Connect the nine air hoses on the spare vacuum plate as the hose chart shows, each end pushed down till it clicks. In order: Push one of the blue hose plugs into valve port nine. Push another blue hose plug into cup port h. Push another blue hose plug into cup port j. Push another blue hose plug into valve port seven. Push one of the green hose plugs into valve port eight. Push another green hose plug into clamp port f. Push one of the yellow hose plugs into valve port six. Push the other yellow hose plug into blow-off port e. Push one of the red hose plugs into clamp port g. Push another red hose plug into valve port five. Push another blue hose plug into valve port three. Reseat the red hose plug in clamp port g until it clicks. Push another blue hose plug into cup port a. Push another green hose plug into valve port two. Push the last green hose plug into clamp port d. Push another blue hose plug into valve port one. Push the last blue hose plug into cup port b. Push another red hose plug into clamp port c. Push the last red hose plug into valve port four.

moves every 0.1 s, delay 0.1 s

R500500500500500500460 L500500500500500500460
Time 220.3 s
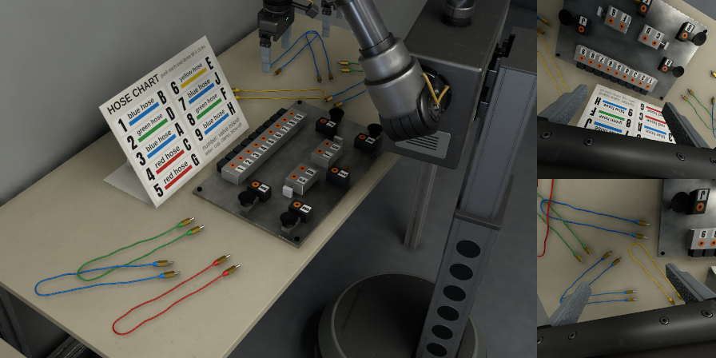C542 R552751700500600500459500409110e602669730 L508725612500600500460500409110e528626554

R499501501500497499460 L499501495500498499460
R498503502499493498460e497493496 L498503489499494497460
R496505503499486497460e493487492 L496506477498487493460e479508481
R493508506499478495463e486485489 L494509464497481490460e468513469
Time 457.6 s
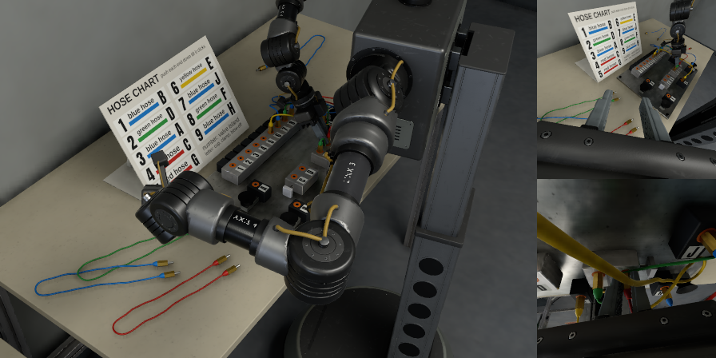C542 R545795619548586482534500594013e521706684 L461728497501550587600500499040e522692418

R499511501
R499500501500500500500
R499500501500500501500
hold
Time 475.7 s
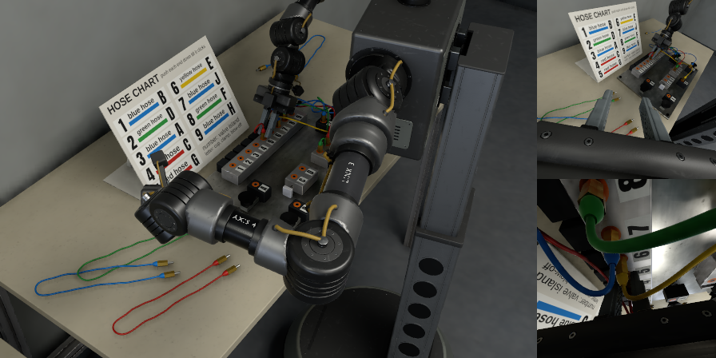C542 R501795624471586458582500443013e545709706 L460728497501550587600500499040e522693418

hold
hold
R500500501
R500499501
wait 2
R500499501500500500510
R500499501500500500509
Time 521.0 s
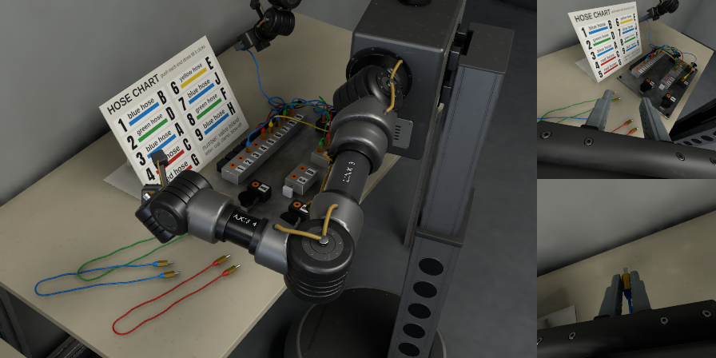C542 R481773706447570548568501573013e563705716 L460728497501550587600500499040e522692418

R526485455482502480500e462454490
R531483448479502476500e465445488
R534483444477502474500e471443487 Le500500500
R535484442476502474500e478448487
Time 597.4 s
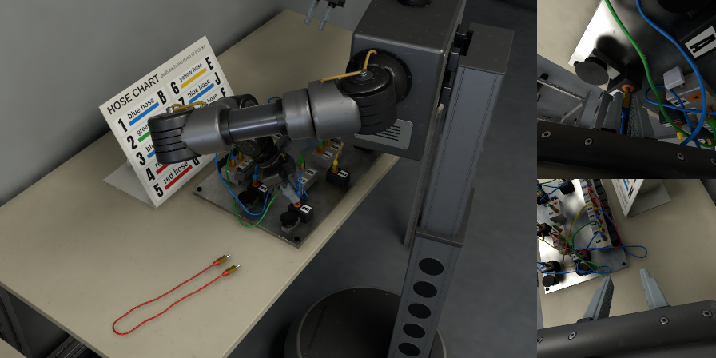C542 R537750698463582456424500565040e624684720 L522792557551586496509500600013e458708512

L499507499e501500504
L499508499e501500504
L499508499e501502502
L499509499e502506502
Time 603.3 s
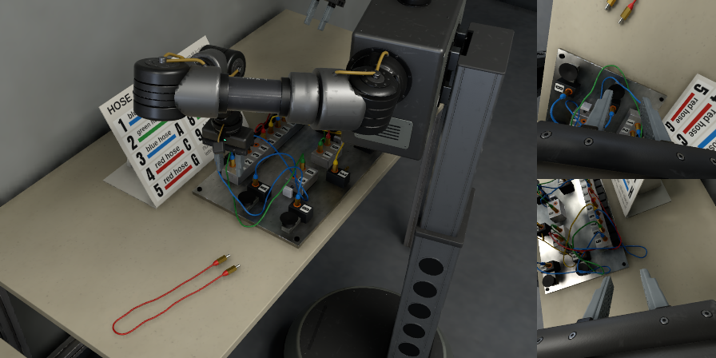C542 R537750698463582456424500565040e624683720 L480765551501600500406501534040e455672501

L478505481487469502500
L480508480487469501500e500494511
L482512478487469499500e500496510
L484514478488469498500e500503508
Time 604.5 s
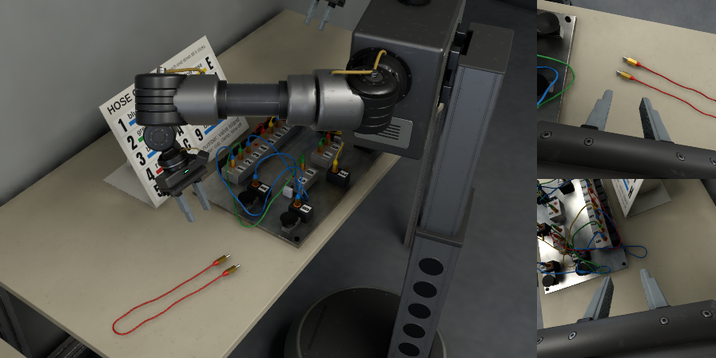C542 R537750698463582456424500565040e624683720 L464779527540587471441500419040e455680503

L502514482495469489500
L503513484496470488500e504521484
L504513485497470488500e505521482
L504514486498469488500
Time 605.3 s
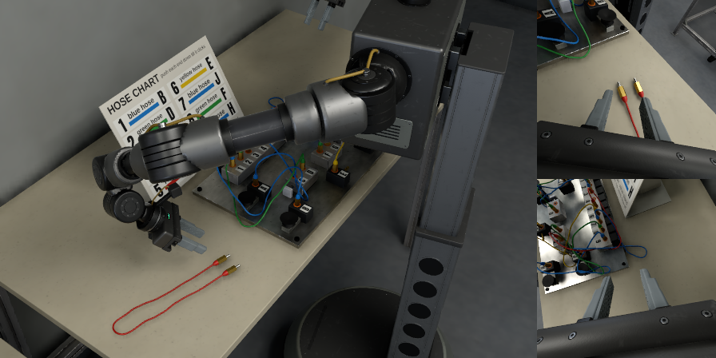C542 R537750698463582456424500565040e624683720 L467790515574565516522500402040e458699488

L505512491505471489500
L504511493505474491500
L502508495504480494500
L501505496503486496500
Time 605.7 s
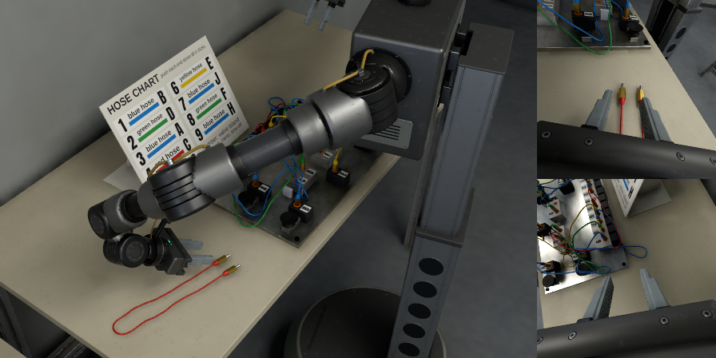C542 R537750698463582456424500565040e624683720 L469795512570553548556500417040e465709475

L500502498502492498500
hold
hold
hold
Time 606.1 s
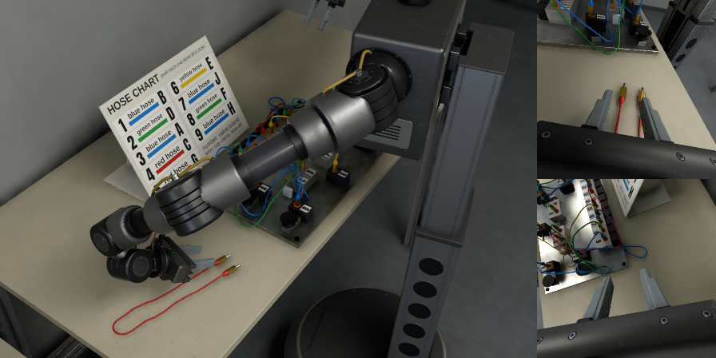C542 R537750698463582456424500565040e624683720 L469795511566550556564500423040e468712470

hold
L502502502500500500488
L504504504
L508508507
L510510509
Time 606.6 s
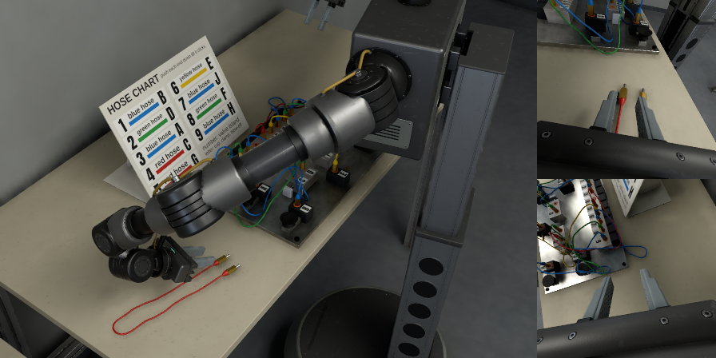C542 R537750698463582456424500565040e624683720 L470797512566550556564500423028e469713469

L513514511
L513516512
L512517511
L510516509
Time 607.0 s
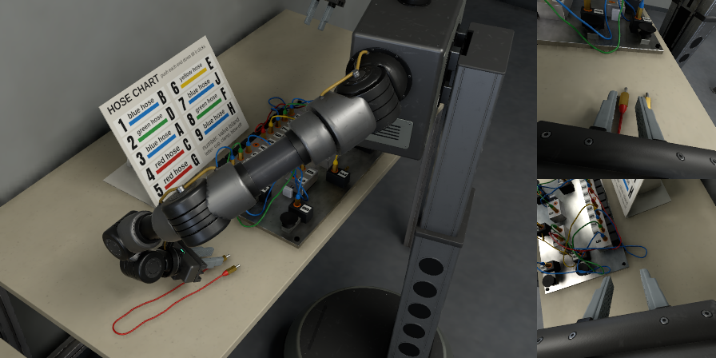C542 R537750698463582456424500565040e624683720 L475802517566550556564500423028e471718468

L506513506
L503509504
hold
hold
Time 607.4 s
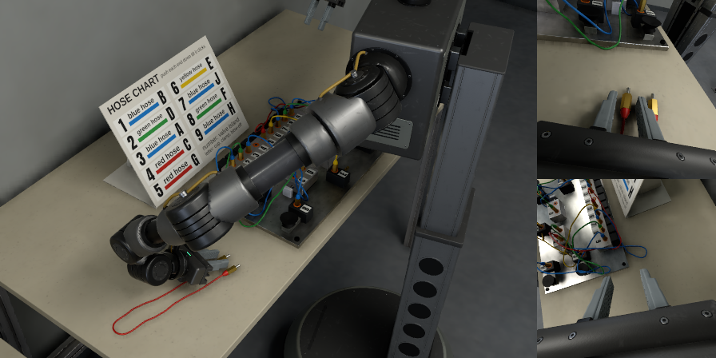C542 R537750698463582456424500565040e624683720 L477807519566550556564500423028e472722470

L501501500
L501501500500501500472
hold
L501501500500500500500
hold
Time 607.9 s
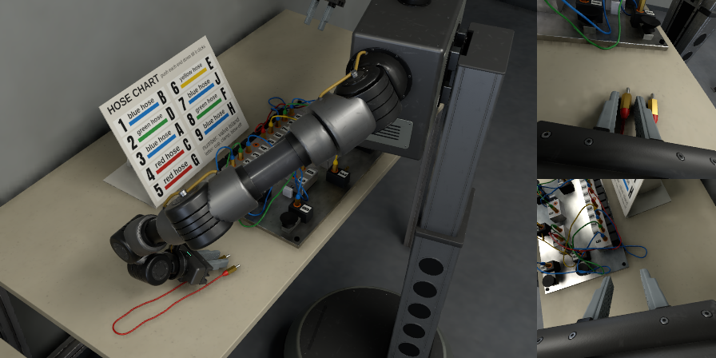C542 R537750698463582456424500565040e624683720 L477807519567550555564500423017e472722470

hold
L500501500
Le499497500
hold
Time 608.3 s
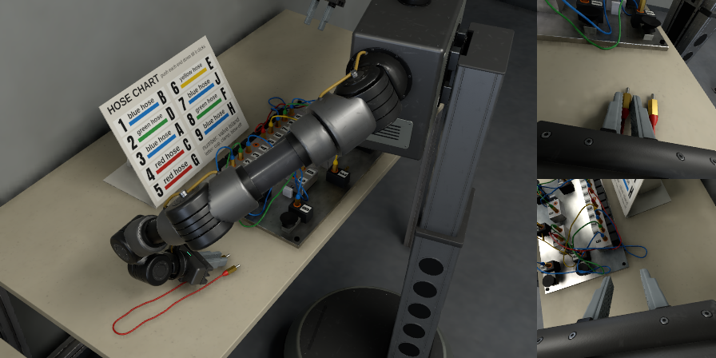C542 R537750698463582456424500565040e624683720 L477807519567550556564500423013e472722470

hold
hold
L500493500500501501500
L500484502499503501500
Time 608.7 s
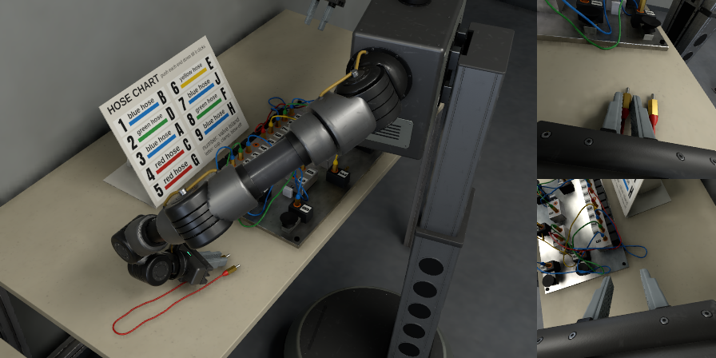C542 R537750698463582456424500565040e624683720 L477807519567550555564500423013e472721470

L498471505497508503500
L497462509496514506500
L496458514495521509500
L496459519494527511500e474458528
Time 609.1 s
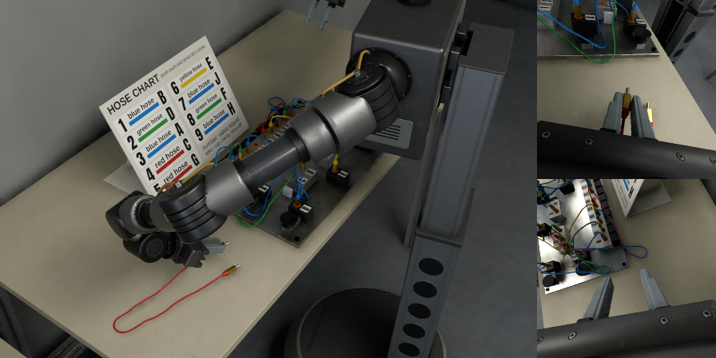C542 R537750698463582456424500565040e624683720 L476795521570556544553501415013e470714467

L495460523494530513500e471451539
L494461524495531514500e474448545
L495460525497531515500e479447546
L496461526499531515500e484449547
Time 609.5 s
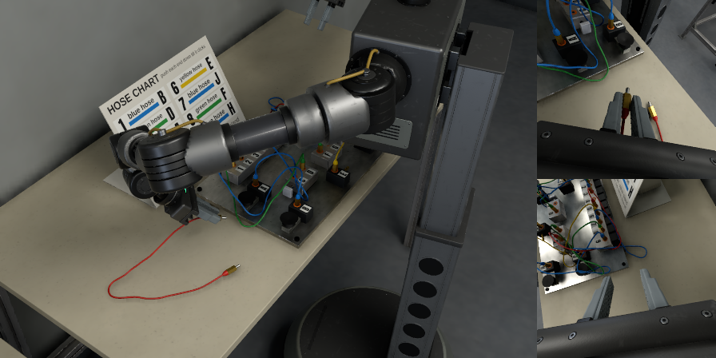C542 R537750698463582456424500565040e624683720 L474781529570569516521501402013e460696480

L498464527500530515500e490451547
L500469529502530515500e495454548
L502478530503530515500e498462546
L503487531505530514500e501472544
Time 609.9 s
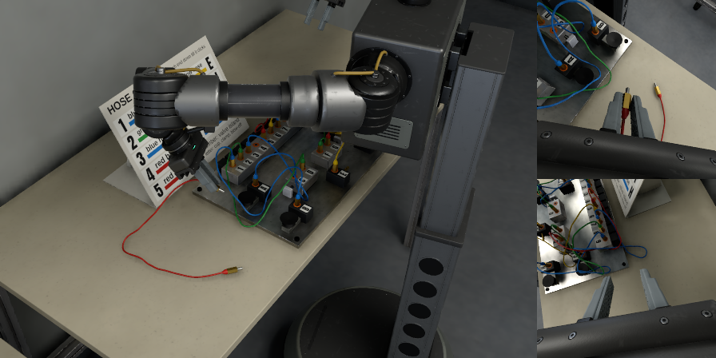C542 R537750698463582456424500565040e624683720 L474766541552584487475500403013e455677498

L506493531507531514500
L508496531508530513500
L511497531510530512500
L514498531511530511500
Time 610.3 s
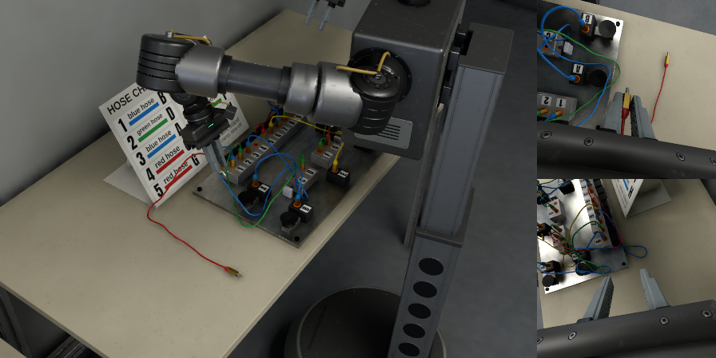C542 R537750698463582456424500565040e624684720 L476763554528594478437500422013e456667514

L517498531512530510500
L519498530513530509500
L522498528514530507500e505492519
L524498526514530505500
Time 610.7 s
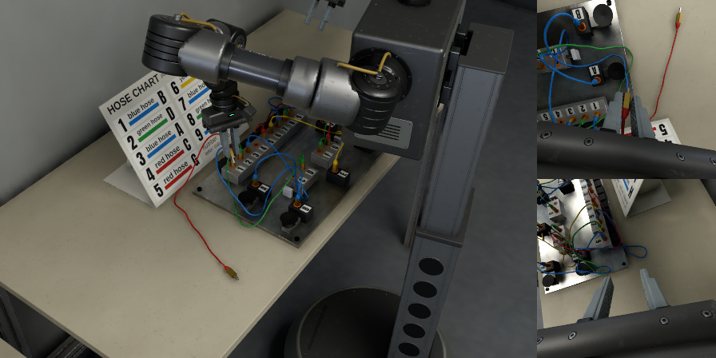C542 R537750698463582456424500565040e624684720 L483763566507599487411500454013e458664525

L526499524514530504500e500504509
L528499522515530503500e499512505
L529499520516530501500e498513500
L530499518516530499500
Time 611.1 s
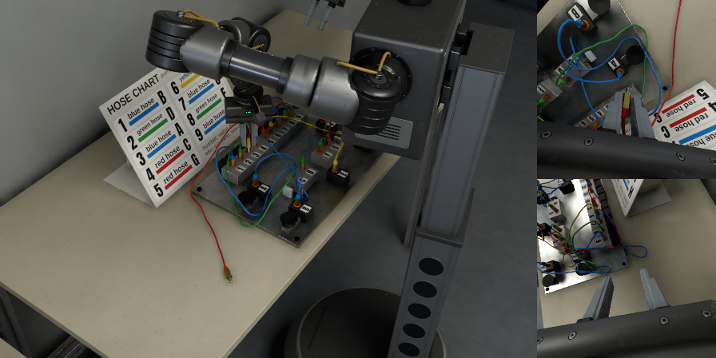C542 R537750698463582456424500565040e624683720 L493762575500600506400500494013e459665530

L531499515515530498500
L532499512515530496500
L532499509515530495500
L532500507514530493500
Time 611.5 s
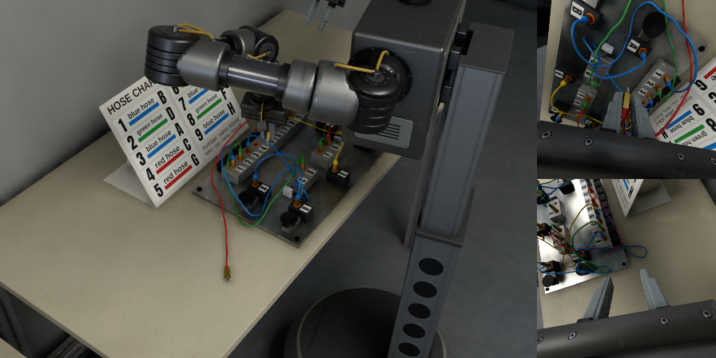C542 R537750698463582456424500565040e624683720 L506762581510597524406500535013e457671527

L532502505513529492500
L530506504512528491500
L524518502509522493500
L517532501506516494500e502542489
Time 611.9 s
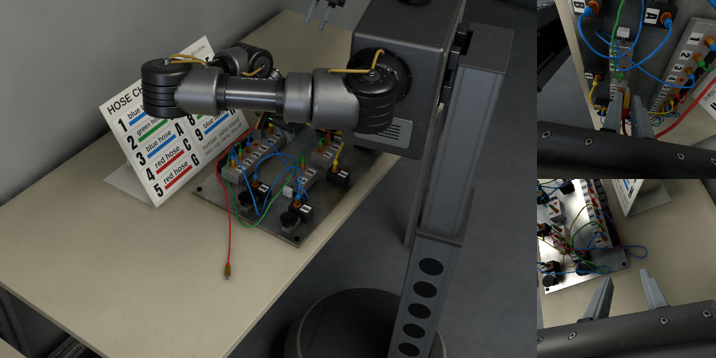C542 R537750698463582456424500565040e624683720 L518764583531589533427500568013e455684518

L510546500503509496500e505545493
L504552500502504498500
L501545499501501500500
L500531499
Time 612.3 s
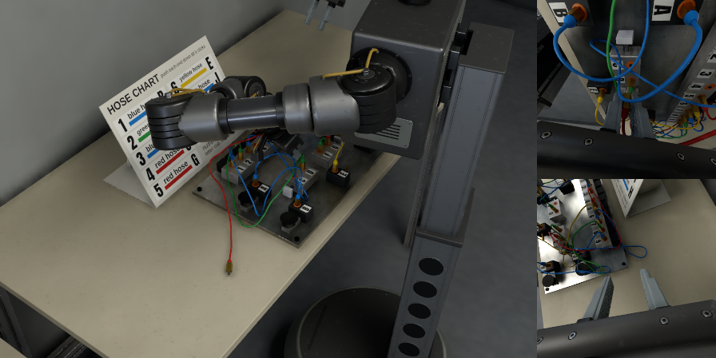C542 R537750698463582456424500565040e624683720 L521781583539586532435501576013e457701515

L500516499
hold
hold
hold
